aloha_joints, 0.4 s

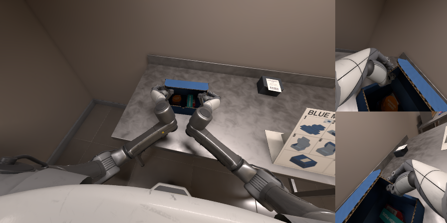R joints 20 17 -49 99 -42 -79 156, 661 -117 135, 87 30 -39, 31 -95 -5, 0, tips 18 44 134, 27 58 137, 9 59 134, -11 47 60. L joints 15 11 -41 98 -46 -73 148, 662 115 139, 86 -32 -40, -33 -94 4, 0, tips 18 -46 132, 24 -60 133, 6 -60 135, -11 -46 60. Torso joints 788. Base. Camera 123 12 677, 57 10 -81, 17 -99 0
[0.268, 0.196, -0.712, 1.717, -0.796, -1.268, 2.575, 0.00, 0.018, -0.046, 0.132, 0.024, -0.060, 0.133, 0.006, -0.060, 0.135, -0.011, -0.046, 0.060, 0.347, 0.305, -0.851, 1.719, -0.725, -1.384, 2.726, 0.00, 0.018, 0.044, 0.134, 0.027, 0.058, 0.137, 0.009, 0.059, 0.134, -0.011, 0.047, 0.060, 0.788, 0.000, 0.000, 0.000]

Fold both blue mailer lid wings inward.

[0.270, 0.199, -0.711, 1.713, -0.770, -1.254, 2.566, 0.00, 0.022, -0.079, 0.113, 0.022, -0.044, 0.127, 0.005, -0.042, 0.124, -0.011, -0.046, 0.060, 0.349, 0.313, -0.853, 1.723, -0.707, -1.364, 2.714, 0.00, 0.018, 0.043, 0.134, 0.027, 0.058, 0.137, 0.009, 0.060, 0.134, -0.011, 0.046, 0.061, 0.788, 0.000, 0.000, 0.000]
